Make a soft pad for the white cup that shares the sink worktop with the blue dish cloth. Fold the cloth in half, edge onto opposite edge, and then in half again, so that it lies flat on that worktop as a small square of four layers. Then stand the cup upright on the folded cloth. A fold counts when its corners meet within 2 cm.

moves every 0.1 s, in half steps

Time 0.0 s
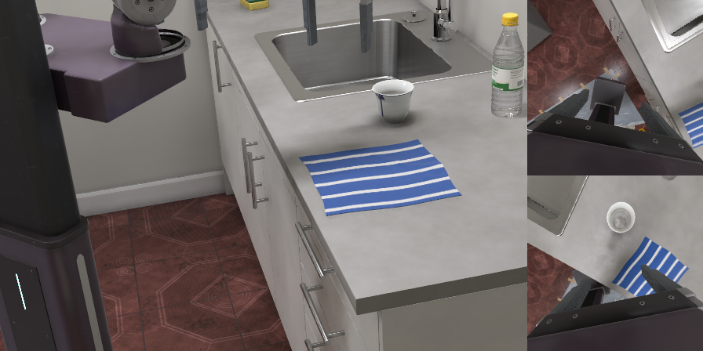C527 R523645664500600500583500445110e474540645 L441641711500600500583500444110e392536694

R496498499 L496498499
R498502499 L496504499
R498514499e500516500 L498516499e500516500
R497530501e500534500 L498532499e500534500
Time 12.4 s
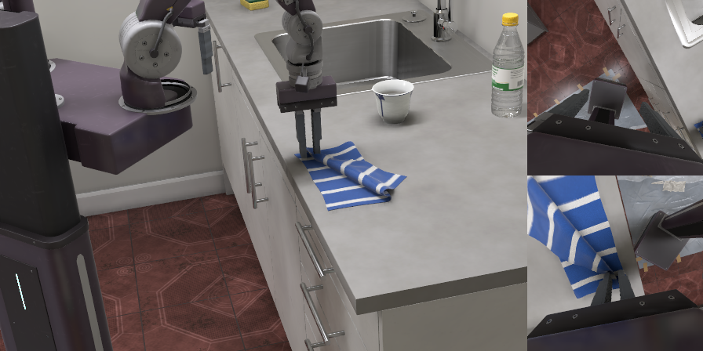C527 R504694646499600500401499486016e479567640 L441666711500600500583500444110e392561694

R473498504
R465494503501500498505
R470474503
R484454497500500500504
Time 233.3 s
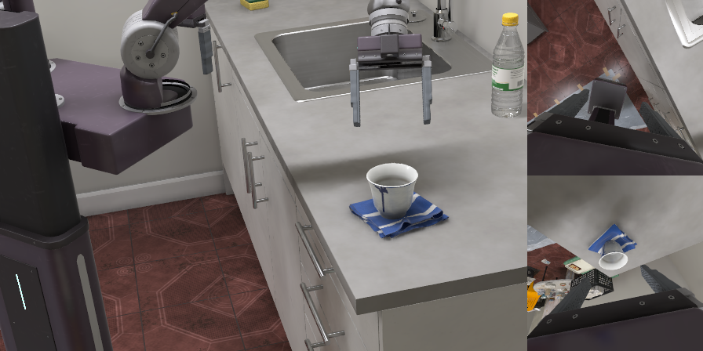C527 R540658597493575434599499488108e489576635 L441666711500600500583500444110e392561694

done
